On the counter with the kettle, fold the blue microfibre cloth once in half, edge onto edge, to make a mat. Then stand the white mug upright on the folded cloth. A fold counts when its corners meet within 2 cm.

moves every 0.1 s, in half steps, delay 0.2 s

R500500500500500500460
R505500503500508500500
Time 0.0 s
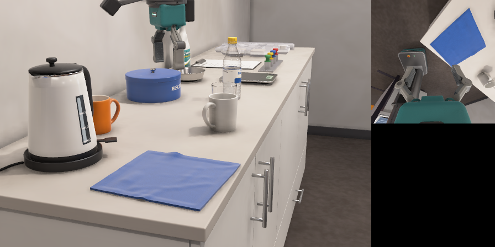C517 R494532438500600500456500590070e519484435

R509500506500522500500
R516500509500536500500
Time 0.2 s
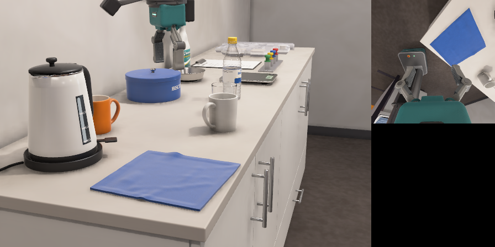C517 R495532438500600500458500591064e519484435

R521500512500548500500
R522500516500554500500
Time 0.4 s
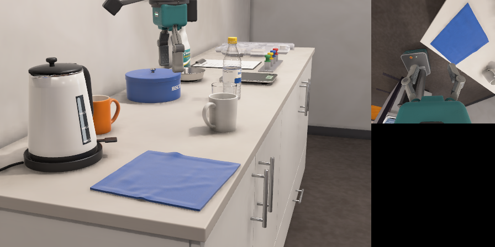C517 R496532439500600500470500595048e521484436

R522500516500554500500
R524500515500554500500
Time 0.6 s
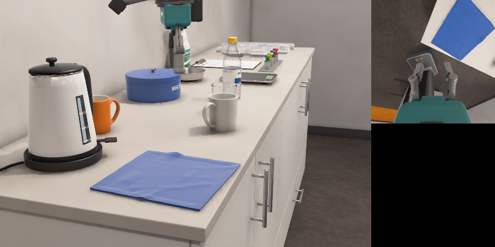C517 R499532441500600500491500600030e523484437

R524500515500554500500
R519500512500546500500
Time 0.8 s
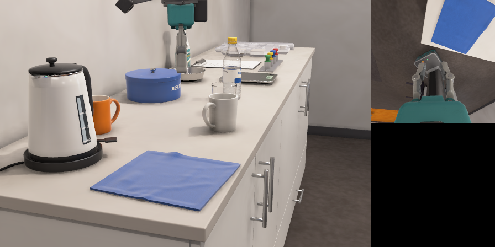C517 R501532443500600500512500599030e526484439

R514500509500536500500
R509500506500522500500
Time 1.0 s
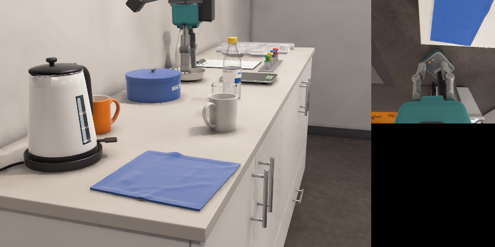C517 R504532444500600500530500596030e528484440

hold
hold
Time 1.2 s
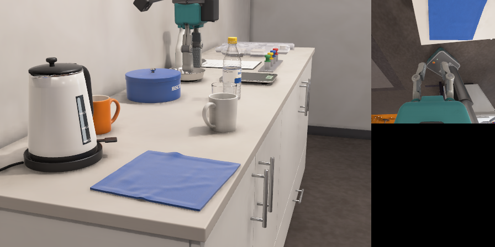C517 R505532445500600500538500592030e529484440

hold
hold
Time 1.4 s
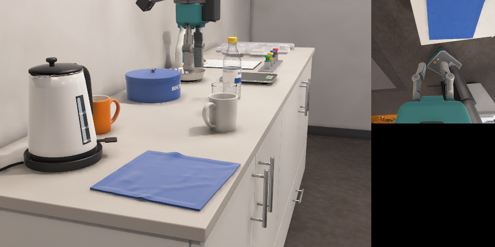C517 R505532445500600500539500592030e529484440

hold
R500506500e498506500
R500516500e498516500
R500528500e498528500
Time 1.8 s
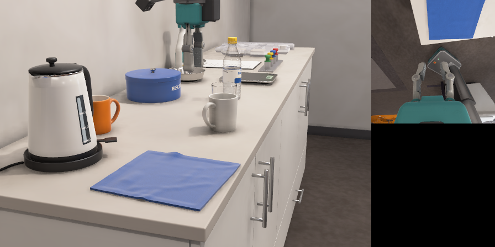C517 R505533445500600500539500592030e529484440

R500536500e498536500
R500546500e498540500
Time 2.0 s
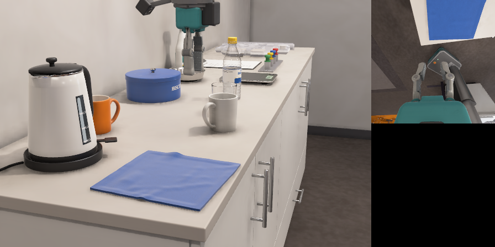C517 R505536445500600500539500592030e529487440

R500554500e498544500
R500556500e498544500
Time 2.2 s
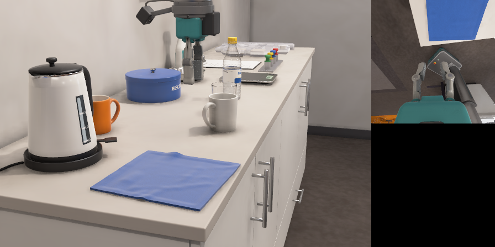C517 R505540445500600500539500592030e529492440

R500558500e498544500
R500556500e498542500
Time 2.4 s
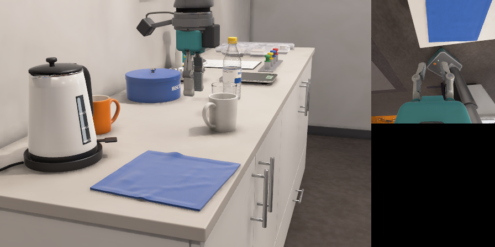C517 R505546445500600500539500592030e529497440

R500554500e498544500
R500558500e498542500
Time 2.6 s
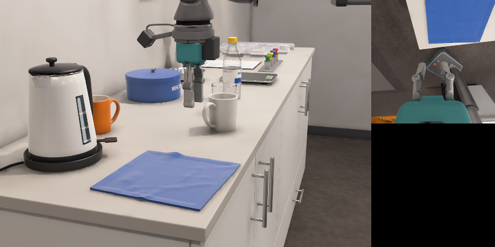C517 R505550445500600500539500592030e529502440

R500556500e498542500
R500556500e500544500
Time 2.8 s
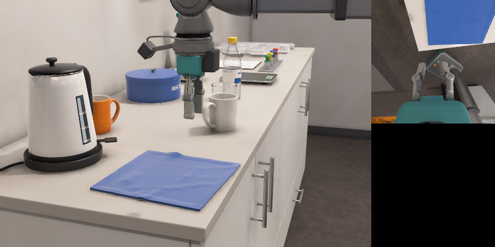C517 R505555445500600500539500592030e529507440

R500554500e500542500
R500556500e500544500
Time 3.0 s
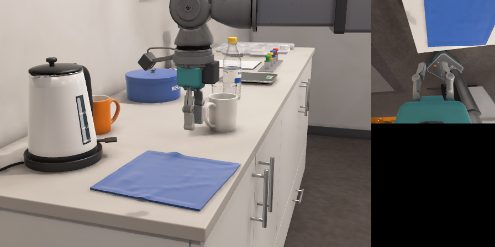C517 R505560445500600500539500592030e529512440

R500558500e500544500
R500558500e500542500
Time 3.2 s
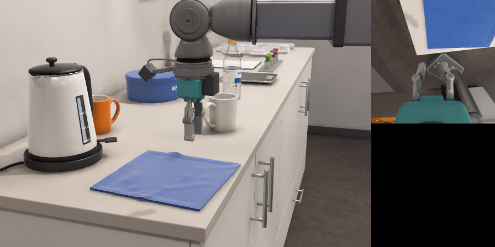C517 R505565445500600500539500592030e529517440

R500556500e500542500
R500556500e500544500
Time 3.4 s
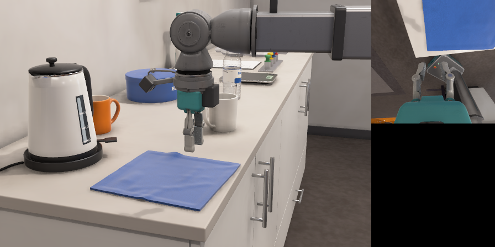C517 R505570445500600500539500592030e529522440

R500556500e500542500
R502554500e500544500
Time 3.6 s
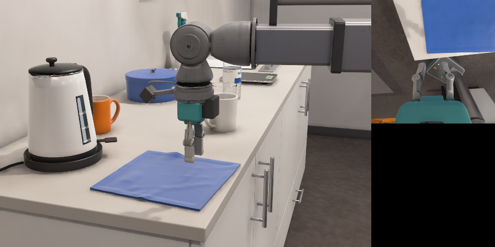C517 R505575445500600500539500592030e529527440

R502546500e500544500
R500534500e498536500
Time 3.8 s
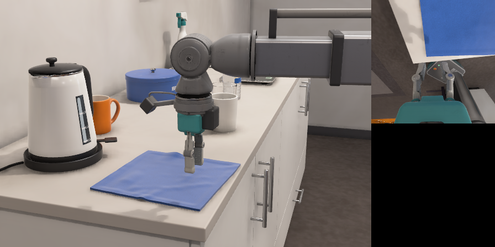C517 R505580445500600500539500592030e529532440

R500518500e498518500
R500504500
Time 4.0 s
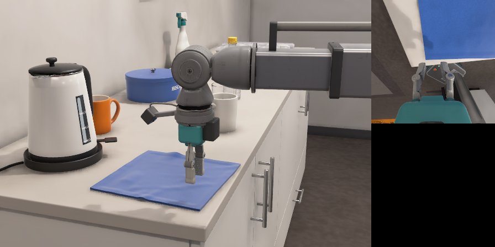C517 R505585445500600500539500592030e529536440

hold
hold
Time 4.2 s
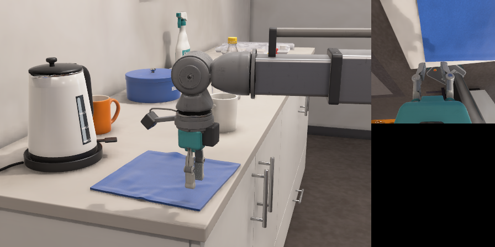C517 R505585445500600500539500592030e529537440

hold
R503500495500502500500
R505500493
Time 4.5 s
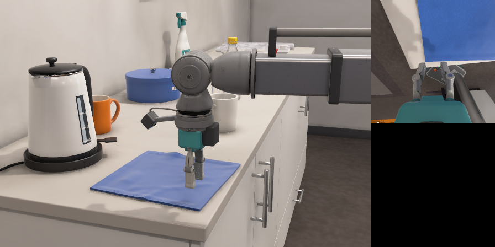C517 R505585445500600500539500592030e529536440

R505500493
R502500498
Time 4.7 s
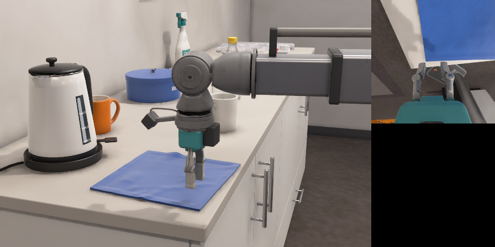C517 R505585444500600500539500592030e529536440

hold
hold
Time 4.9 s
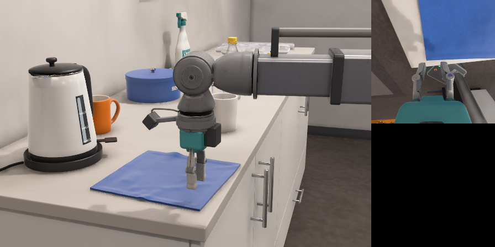C517 R505585444500600500539500592030e530536439

hold
R500504500
R500518500e498518500
R500534500e498534500
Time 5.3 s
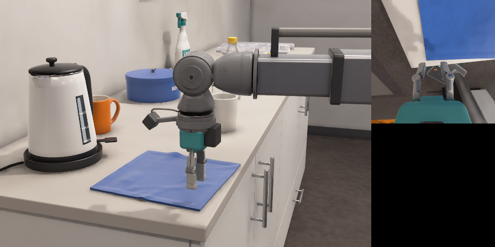C517 R505585444500600500539500592030e530537439

R500544500e498542500
R500544500e498544500
